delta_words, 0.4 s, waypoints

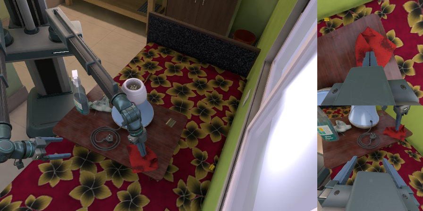R -320 918 520, 64 62 46, 58 1 -81, 80. L 27 993 553, 28 93 -23, -64 0 -77, 1. Camera 1245, 8 75 65, 99 -10 0

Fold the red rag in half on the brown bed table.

R up 5 tipaway 0 L up 5 near 1 close 1
